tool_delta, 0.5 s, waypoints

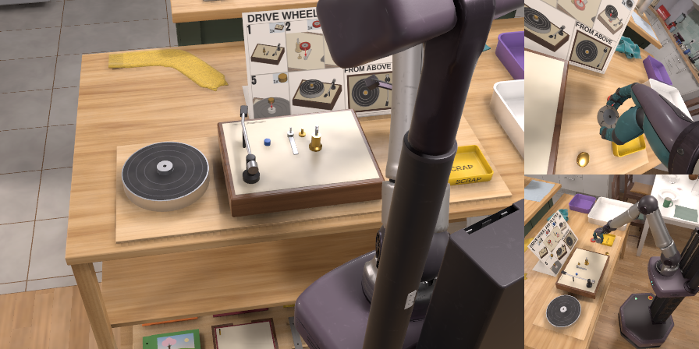R 344 983 1192, 0 100 0, 33 0 94, 43, tips 15 17 124, 24 74 126, 6 76 125, -10 43 56, -22 42 51. Base. Camera 1112, 0 69 72, 100 0 0

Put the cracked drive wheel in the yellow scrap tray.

R361532549500500513485t500514498i500494499m500493498r500500500l501499500 B500500500
